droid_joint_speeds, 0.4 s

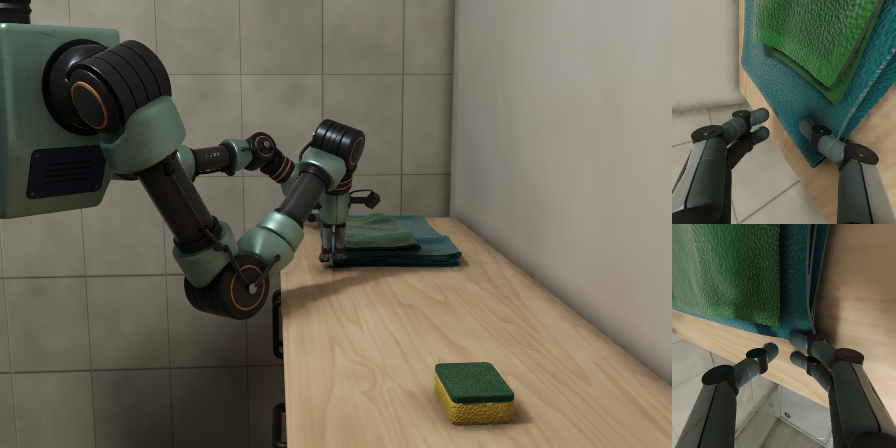R joints 23 3 109 -153 110 -37, 555 -164 31, 31 37 -87, -56 -67 -49, 12, tips 0 -15 145, 12 14 147, -12 14 147. L joints 60 -8 33 -160 43 150, 844 61 46, 72 -37 -59, -52 27 -81, 32, tips 0 26 146, 12 -24 147, -12 -24 147. Torso joints 682. Camera -521 -1102 348, 75 64 -19, 65 -76 0

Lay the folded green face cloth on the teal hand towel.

[0.00, 0.00, 0.01, 0.00, 0.00, 0.00, 0.86, 0.000, 0.000, 0.000, 0.000, 0.000, 0.000, 0.000, 0.000, 0.000, -0.11, 0.04, 0.39, 0.07, 0.30, -0.06, 0.72, 0.000, -0.006, -0.001, 0.000, 0.000, 0.000, 0.000, 0.000, 0.000, 0.000]
